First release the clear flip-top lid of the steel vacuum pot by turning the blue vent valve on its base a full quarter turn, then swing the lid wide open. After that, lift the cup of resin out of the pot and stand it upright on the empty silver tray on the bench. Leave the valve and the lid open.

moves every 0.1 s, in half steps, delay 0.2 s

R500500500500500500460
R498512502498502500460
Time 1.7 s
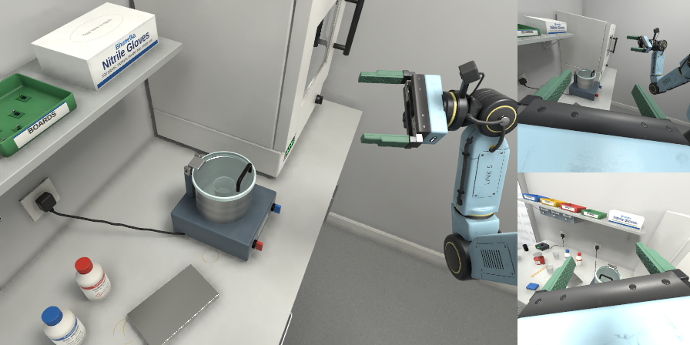C547 R548589373400507507503461592110e620650339 L486592263521507597598504478110e505631156

R495532507496504499460
R490558512493506497460
R486580516491508495460
R485594521489510496468
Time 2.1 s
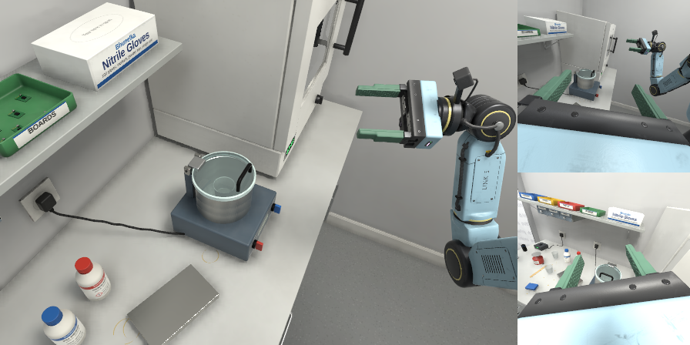C547 R548593374401507508505463593069e620652336 L486592263521507597598504478110e505631156

R485598521487512496500
R485600523487512494500
R485600523489510494500e487514443
R483600521489510494500
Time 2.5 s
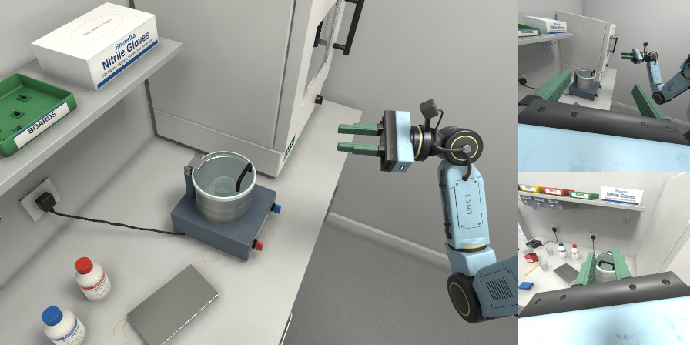C547 R544617379402512516512472595030e619658318 L486593263521507597598504478110e505631156

R483598521487512494500
R485598521487512494500
R485600521489512496500
R485600523489512496500e477506471
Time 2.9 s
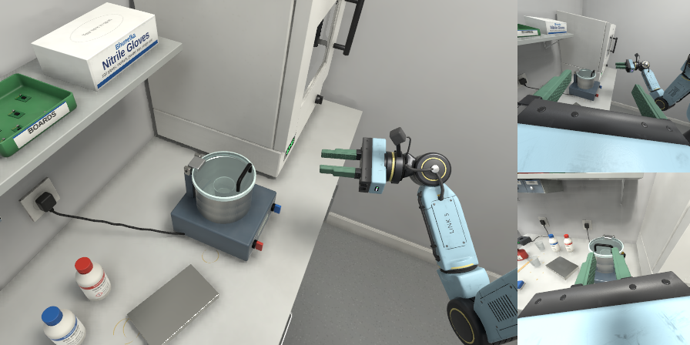C547 R541639384404518523519480596030e616660308 L486593263521507597598504478110e505631156

R485598521487512494500e474504478
R485600521487512494500e477502485
R485598521489510494500e478502491
R485600521489510494500e475502496
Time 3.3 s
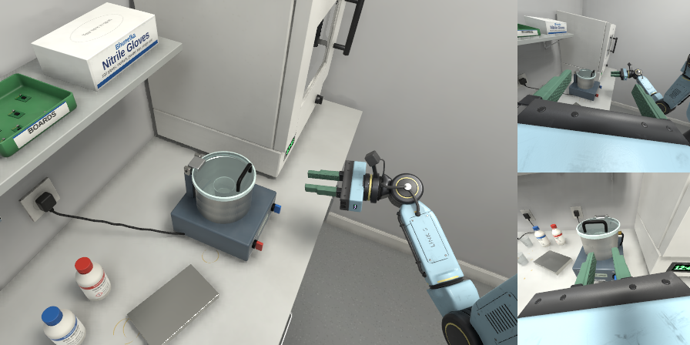C547 R538658388407523528526487596030e612661304 L486592263521507597598504478110e505631156

R485598523487512496500e474502500
R485600521487512496500e475500506
R487596520489512494500e473500510
R489582518491510493500
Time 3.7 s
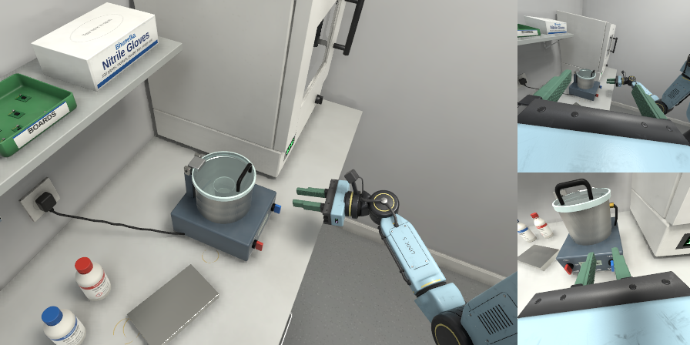C547 R534683393410529534534496594030e605661304 L486593263521507597598504478110e505631156

R492560513493508495500
R495534507495504497500
R498512502
hold
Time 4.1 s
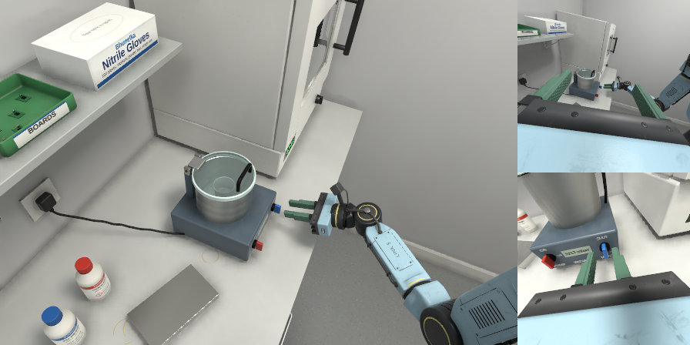C547 R532696395413534537539500592030e602661306 L486593263521507597598504478110e505631156

hold
R489508506497500494500
R475516510494500489500
R470518513494502487500
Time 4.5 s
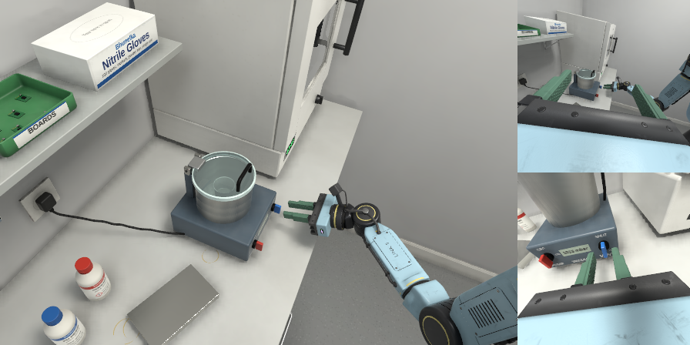C547 R531697396414536536539500592030e601661307 L486592263521507597598504478110e505631156

R473516510496502488500
R485510506
hold
hold
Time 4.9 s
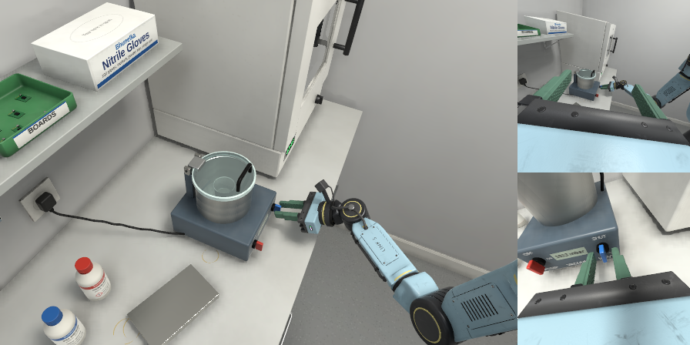C547 R526701398417543536539500592030e598661310 L486593263521507597598504478110e505631156

hold
R500500500500500498478
hold
hold
hold
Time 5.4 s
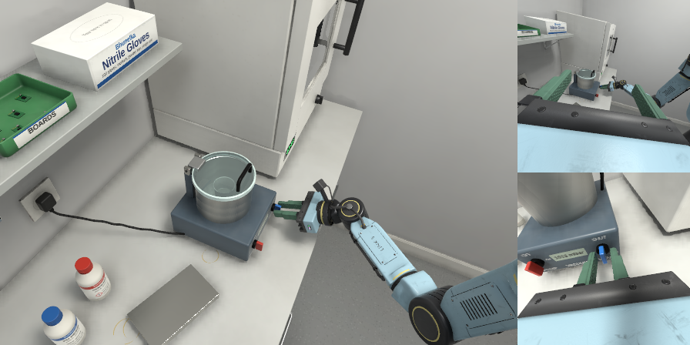C547 R526701398418544536539500592018e598661311 L486593263521507597598504478110e505631156

hold
hold
R502500502489504506497
R502500502472514512506e481498495
R502500502450528520500
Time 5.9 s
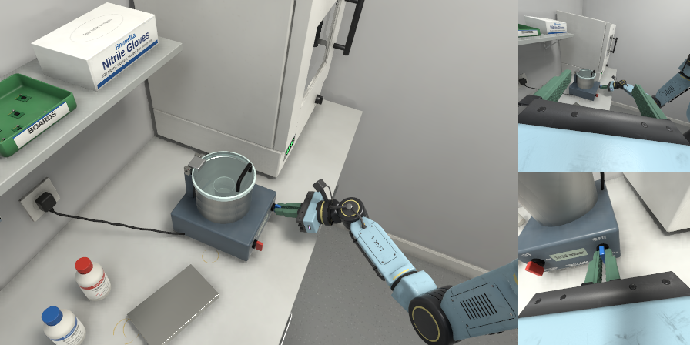C547 R526701398417544535540503592008e597660311 L486593263521507597598504478110e505631156

R502500502431538527500
R502500502420544531500e459496486
R503500504414546533500
R501500504412548534500
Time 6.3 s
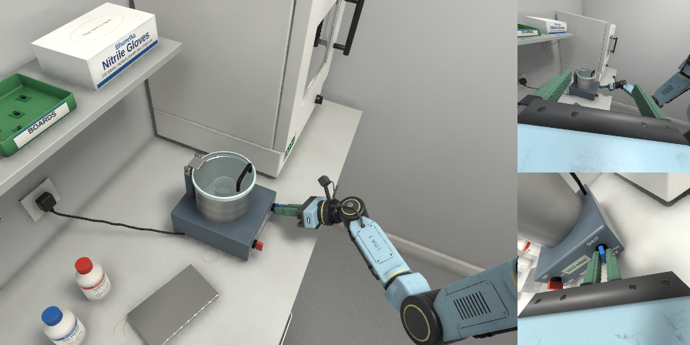C547 R526701398417544534554551567012e591660309 L486593263521507597598504478110e505631156

R503500504414548533490e454490491
R503500504422544530494
R503500504437536524500
R503500504458524515500
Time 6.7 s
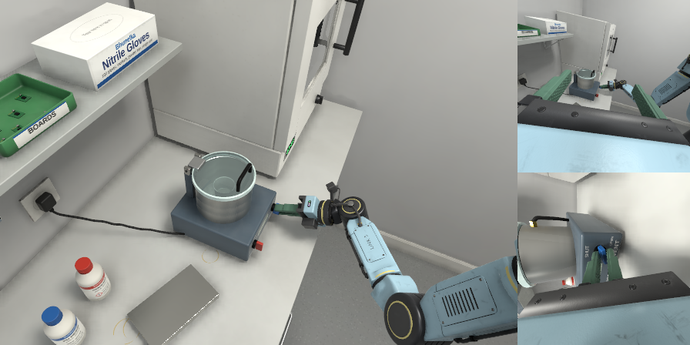C547 R526701398417543534547588503013e582658308 L486593263521507597598504478110e505631156

hold
R503500504496504501500
hold
hold
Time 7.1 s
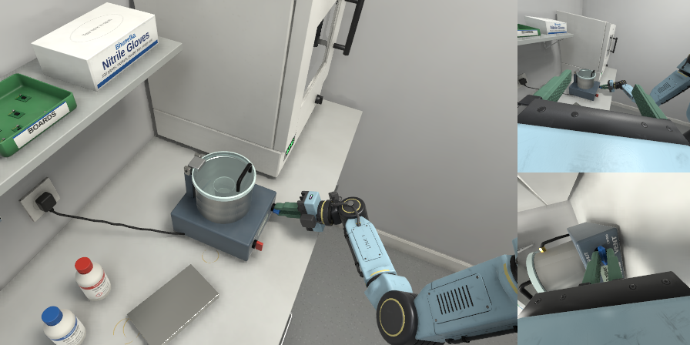C547 R526701398417543535539590482013e579657308 L486593263521507597598504478110e505631156

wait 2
R503500504498502498540
R503500504498502498540
R502500502500500498540
R500500498500500500540
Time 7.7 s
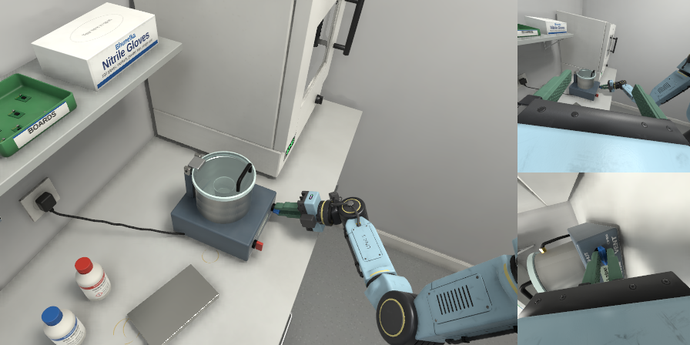C547 R526701398417544535539590481028e579657308 L486593263521507597598504478110e505631156

R500500498500500500540
R500500500500500500540
hold
hold
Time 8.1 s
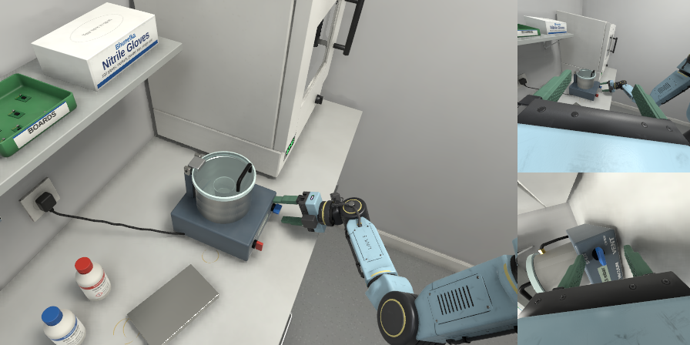C547 R526701398417544535540590481086e580657308 L486592263521507597598504478110e505631156

hold
R500500498
R502500498
R504498497
R513494494
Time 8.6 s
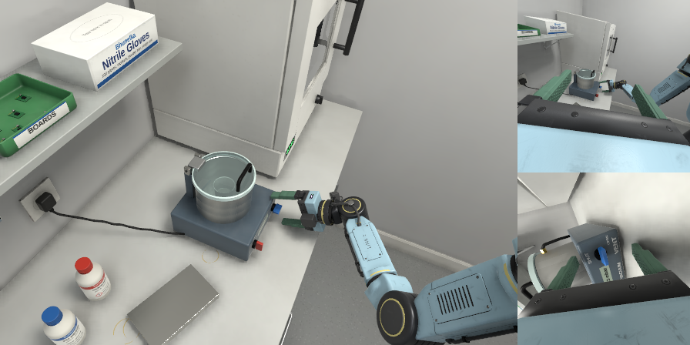C547 R526701398417544535540590481096e580657307 L486592263521507597598504478110e505631156

R528492488e507502483
R536478482500500498500e506504475
R531454477497500492500e505502467
R514434474494500487500e510504470
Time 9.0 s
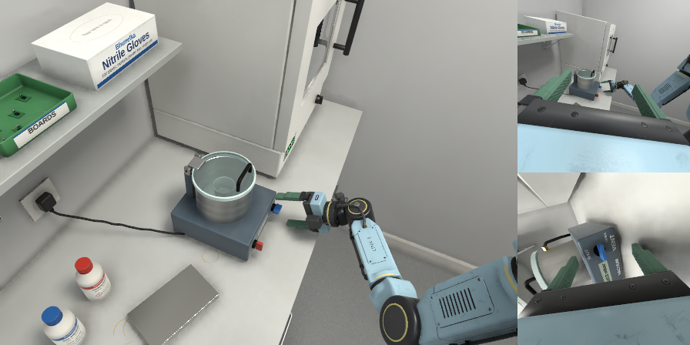C547 R531698396418544535540590481096e581658304 L486593263521507597598504478110e505631156

R492420477495500483500e522506483
R474416476493498481500e528508500
R459416472493498481500e527506516
R450424467493498481500e521504529
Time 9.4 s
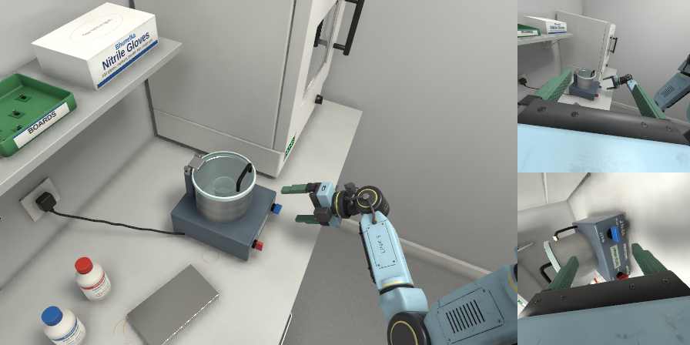C547 R532684391423554533549584478096e583659299 L486593263522507597598504478110e505631156

R444434464493500481500e503500534
R447446470494500485500e494498537
R455460483497500492500e498498537
R472476492e502498528
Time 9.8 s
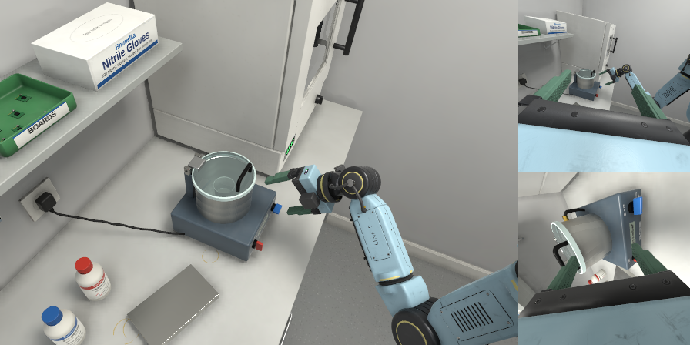C547 R519667384432567529562574474096e586659306 L486593263521507597598504478110e505631156

R490490498
R498496498
hold
hold
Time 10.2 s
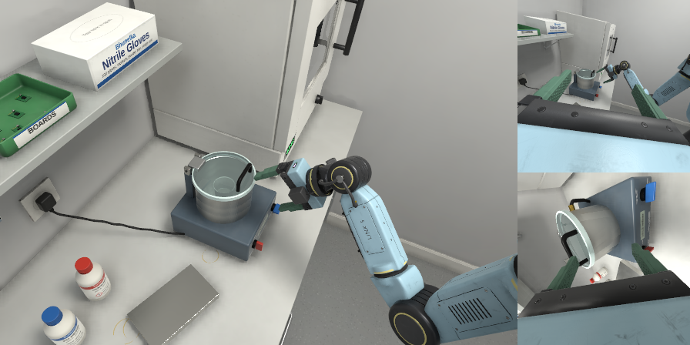C547 R515664383433568529563573473096e587659310 L486592263521507597598504478110e505631156

R486512504e508500513
R473522510e512498524
R468524513e501496522
R467518511e488496516
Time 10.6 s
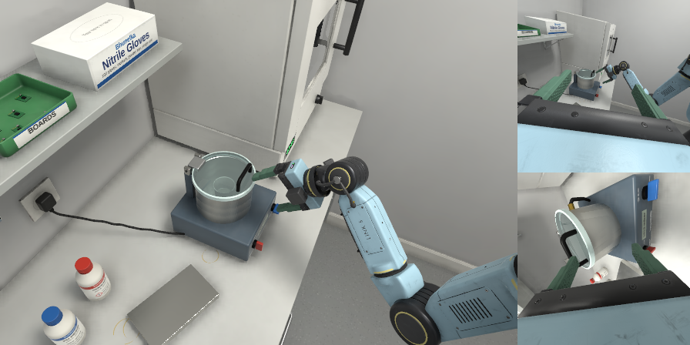C547 R513666384433568529563573473096e588659312 L486592263521507597598504478110e505631156

R473500508e491494524
R479476507500500498500e500492538
R477450510501502496500e499486557
R466434513501504492500e487476573
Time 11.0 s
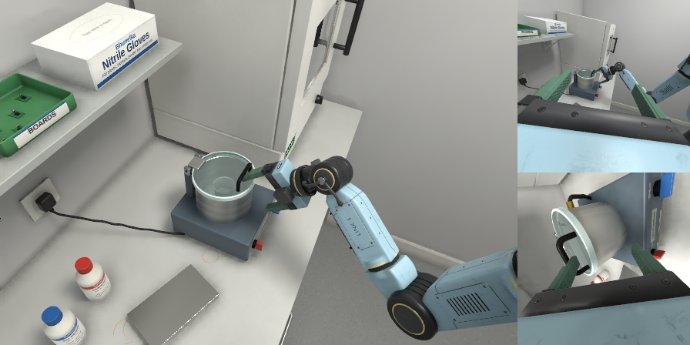C547 R507666385433568529563573473095e587658317 L486592263521507597598504478110e505631156

R454426517502506488500e476462591
R448426520502508484500e468446606
R443430523503510479500e458428610
R439438526505510477500e444414598
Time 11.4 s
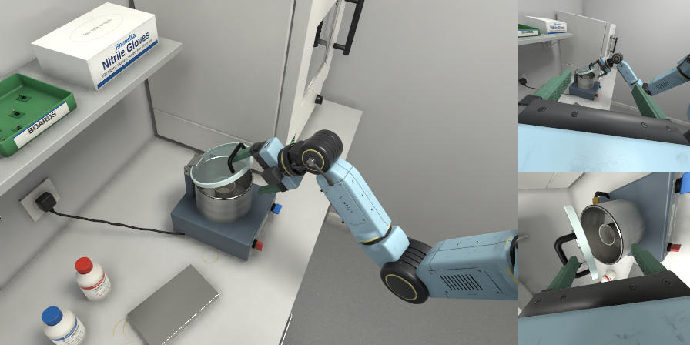C547 R498651389440574532568568471096e583650336 L486593263521507597598504478110e505631156

R433448526506510473500e431404579
R429458527506512471500e420396559
R428468529508512471500e413392538
R432478529508510471500e411392516
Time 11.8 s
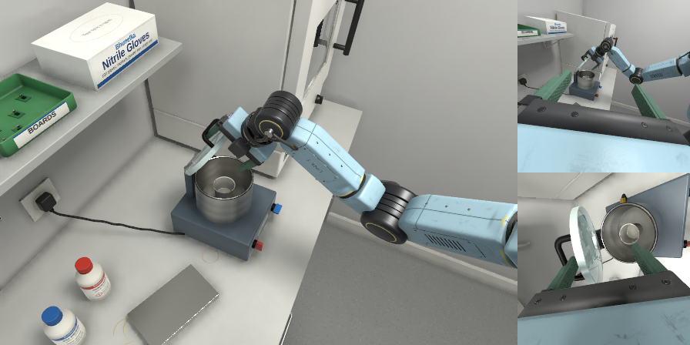C547 R484640395460583539578553467096e569629354 L486592263521507597598504478110e505631156

R439486524502506473500e417396497
R448490518497500478500e424404481
R459492512496498484500e438416475
R467492507494498489500e445418470
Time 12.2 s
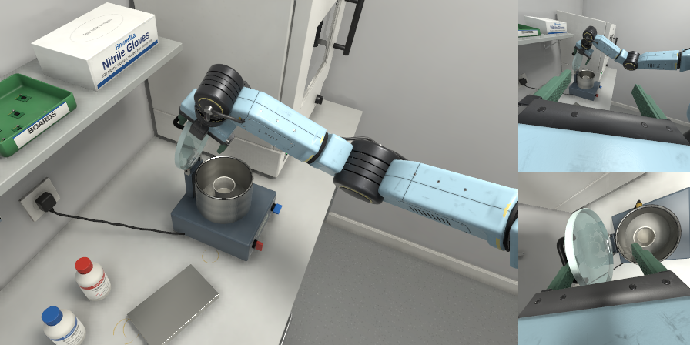C547 R472637401479588542585538463096e554611356 L486592263521507597598504478110e505631156

R473490506495498491500e447414460
R481476505500498498500e465436473
R486464504503500504500e491466495 Le502498500
R490456503504500512500e518498524
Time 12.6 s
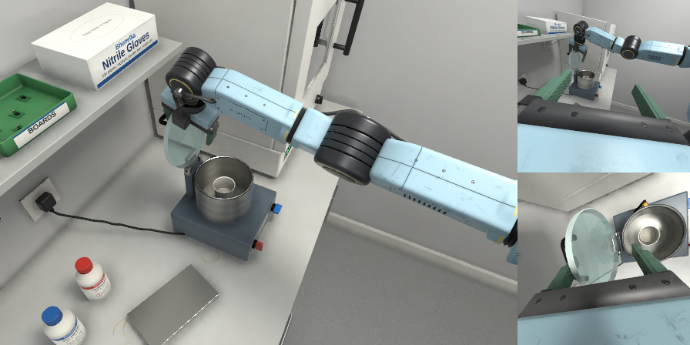C547 R466633403487591539588529463096e540589348 L486593263521507597598504478110e505631156

R498456502506500513500e535520541
R510460497506500513500e546530550
R523476490503500510500e548528549
R519490491
